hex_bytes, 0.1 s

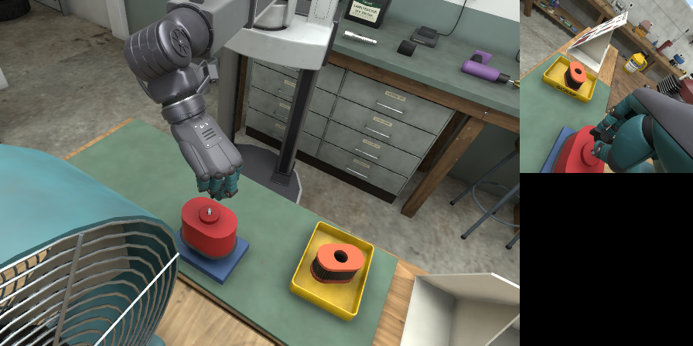R -17 415 364, 0 100 0, 76 0 -65, 10, tips 15 35 122, 23 60 122, 6 59 123, -8 29 64, -17 31 56. Camera 610, 9 71 70, 99 -13 0

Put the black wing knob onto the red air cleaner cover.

7BE7EE82780F7E9740FFF800800800800800800800800800800800800800800800
